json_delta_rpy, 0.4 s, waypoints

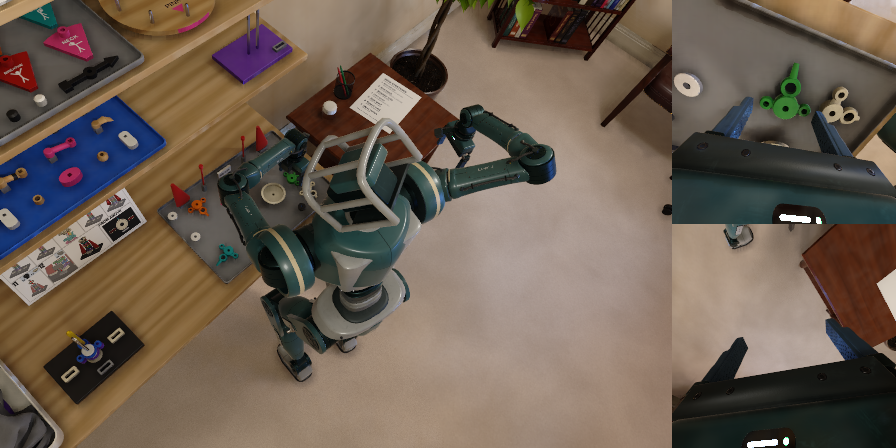R 169 -518 226, 0 0 -100, 99 -17 0, 110. L 449 -76 38, 0 0 -100, -95 -31 0, 83. Base. Camera -331 508 1553, 31 -36 -88, -54 -83 15

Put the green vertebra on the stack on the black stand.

{"right": {"position": {"x": -0.1, "y": 0.1, "z": 0.1}}, "left": {"position": {"x": 0.3, "y": -2.2, "z": -19.8}, "rotation": {"roll": 0.0, "pitch": 0.0, "yaw": 0.3}}, "base": {"forward": -0.1, "left": 0.1, "turn_left": 0.0}}
